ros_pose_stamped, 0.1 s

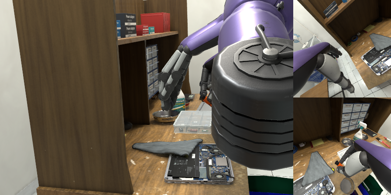R 706 -579 198, 26 37 -89, 62 -77 -14, 6, tips 26 57 217, 28 100 219, 11 79 110, -17 76 98, -39 73 89. L 661 -40 310, 0 0 -100, -100 0 0, 168, tips 26 18 216, 37 -182 218, 7 -183 219, -22 -184 213, -49 -181 180. Camera 598 770 502, 27 -94 -22, -96 -26 -6
right_pose: {position: {x: 0.7058, y: -0.5790, z: 0.1978}, orientation: {x: -0.922, y: -0.308, z: -0.189, w: 0.140}}
right_gripper: {position: 0.0063}
right_thumb: {thumb_x: 0.0264, thumb_y: 0.0573, thumb_z: 0.2174}
right_index: {index_x: 0.0278, index_y: 0.1002, index_z: 0.2192}
right_middle: {middle_x: 0.0112, middle_y: 0.0795, middle_z: 0.1102}
right_ring: {ring_x: -0.0175, ring_y: 0.0756, ring_z: 0.0979}
right_little: {little_x: -0.0388, little_y: 0.0733, little_z: 0.0892}
left_pose: {position: {x: 0.6614, y: -0.0405, z: 0.3096}, orientation: {x: 0.707, y: -0.707, z: -0.001, w: 0.001}}
left_gripper: {position: 0.1680}
left_thumb: {thumb_x: 0.0263, thumb_y: 0.0185, thumb_z: 0.2162}
left_index: {index_x: 0.0369, index_y: -0.1824, index_z: 0.2183}
left_middle: {middle_x: 0.0070, middle_y: -0.1830, middle_z: 0.2192}
left_ring: {ring_x: -0.0219, ring_y: -0.1840, ring_z: 0.2127}
left_little: {little_x: -0.0491, little_y: -0.1808, little_z: 0.1800}

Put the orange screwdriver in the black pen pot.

right_pose: {position: {x: 0.6873, y: -0.5805, z: 0.2168}, orientation: {x: -0.891, y: -0.336, z: -0.248, w: 0.180}}
right_gripper: {position: 0.0000}
right_thumb: {thumb_x: 0.0288, thumb_y: 0.0741, thumb_z: 0.2125}
right_index: {index_x: 0.0299, index_y: 0.0860, index_z: 0.2143}
right_middle: {middle_x: 0.0111, middle_y: 0.0793, middle_z: 0.1099}
right_ring: {ring_x: -0.0177, ring_y: 0.0761, ring_z: 0.0974}
right_little: {little_x: -0.0377, little_y: 0.0725, little_z: 0.0896}
left_pose: {position: {x: 0.6616, y: -0.0403, z: 0.3095}, orientation: {x: 0.707, y: -0.707, z: 0.000, w: 0.000}}
